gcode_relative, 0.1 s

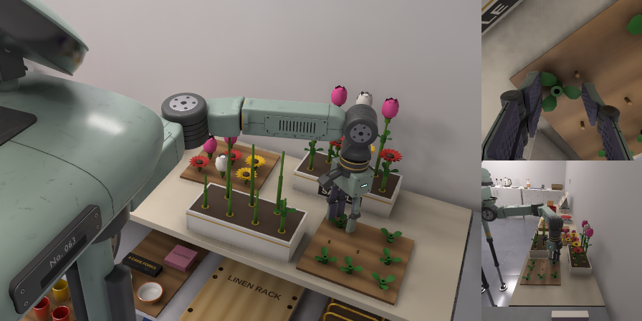R 683 -373 39, 0 0 -100, -66 -75 0, 44. Base. Camera -278 -447 799, 79 27 -55, 35 -94 4

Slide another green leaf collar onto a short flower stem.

G91 G1 X0.0 Y0.0 Z2.5 A0.0 B0.0 C0.0 S39.9
